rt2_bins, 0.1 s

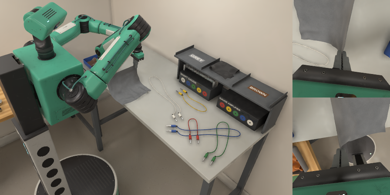R 400 110 965, 2 10 -100, -2 -100 -10, 2. L 633 103 958, -4 8 -100, 2 100 8, 2. Base. Camera -243 -1064 1891, 49 59 -64, 77 -64 0

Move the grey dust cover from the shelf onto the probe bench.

0 128 127 128 129 128 128 255 128 127 128 129 128 128 255 128 128 128
